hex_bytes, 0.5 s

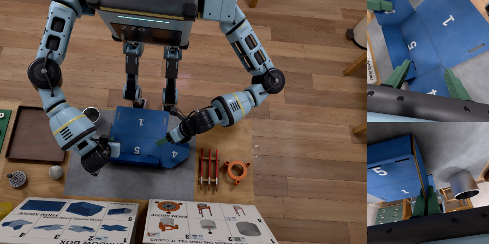R -193 1134 338, 6 82 57, -100 1 9, 2. L 19 1141 349, -62 78 -7, 59 52 61, 70. Base. Camera 1212, 8 94 35, 100 -8 0

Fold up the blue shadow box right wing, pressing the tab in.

77A7F080D7FC988802FF172887B7147BE719B6A5D7800800800
